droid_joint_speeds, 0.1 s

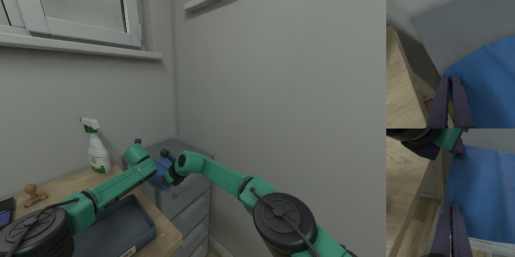R joints 95 -2 -119 31 -38 40 -37, 653 129 895, 42 56 -72, 80 -60 0, 2. L joints 86 20 -93 47 53 -58 -120, 754 246 896, 65 24 -72, 34 -94 0, 6. Torso joints 648. Camera 146 -1 1322, 94 -2 -34, -2 -100 0

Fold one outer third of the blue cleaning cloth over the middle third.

[-0.09, -0.16, -0.01, -0.37, 0.10, 0.19, -0.14, 0.98, -0.01, -0.12, -0.01, -0.19, 0.04, 0.05, -0.05, 0.96, 0.000]
